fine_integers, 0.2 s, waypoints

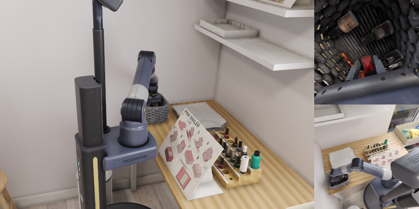R 408 482 37, 6 2 -100, -94 33 -5, 41. Base. Camera -482 -1271 1034, 42 80 -44, 89 -45 4
40755,48196,3694,-17795,25082,-252,4080,0,0,0

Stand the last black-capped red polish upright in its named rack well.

40774,48193,3427,-17787,25046,-234,4080,33,-23,-1
